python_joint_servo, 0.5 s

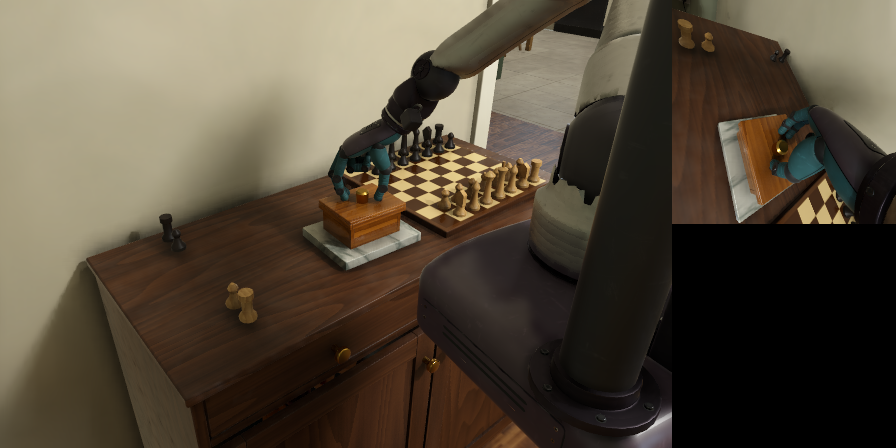R joints 53 55 55 110 -26 18 -47, 528 17 97, -1 -1 -100, 62 78 -2, 43, tips 15 18 124, 24 76 125, 6 77 125, -10 40 65, -22 39 58. Torso joints 680. Base. Camera -211 449 537, 77 -39 -51, -46 -89 -1
arm.servo_j([0.926, 0.954, 0.953, 1.917, -0.454, 0.306, -0.827])
arm.gripper.move(0.043)
arm.move_thumb(0.015, 0.018, 0.124)
arm.move_index(0.024, 0.076, 0.125)
arm.move_middle(0.006, 0.077, 0.125)
arm.move_ring(-0.010, 0.040, 0.065)
arm.move_little(-0.022, 0.039, 0.058)
torso.move(0.680)
base.move(0.000, 0.000, 0.000)

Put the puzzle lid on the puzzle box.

arm.servo_j([0.940, 0.933, 0.974, 1.921, -0.443, 0.326, -0.823])
arm.gripper.move(0.046)
arm.move_thumb(0.015, 0.016, 0.124)
arm.move_index(0.024, 0.077, 0.125)
arm.move_middle(0.006, 0.078, 0.125)
arm.move_ring(-0.010, 0.040, 0.066)
arm.move_little(-0.021, 0.039, 0.058)
